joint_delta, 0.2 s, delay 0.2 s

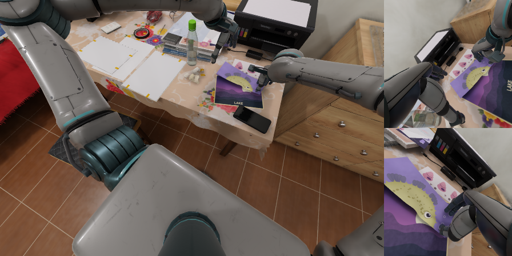R joints 124 9 43 85 -76 -44 81, 637 14 788, 1 1 -100, 99 14 1, 31, tips 15 24 122, 21 71 123, 4 71 123, -13 71 120, -28 73 108. L joints 153 51 37 110 -64 -57 53, 564 191 928, 3 -1 -100, -98 20 -3, 93, tips 15 10 122, 21 -103 119, 4 -105 123, -12 -106 120, -28 -102 98. Torso joints 632. Camera 100 33 1265, 35 23 -91, 55 -84 0

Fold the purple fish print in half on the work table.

R491491488499482516514501t500500500i500500501m500500500r500500500l500500500 Lt500500500i500500500m500499500r499500499l500501500
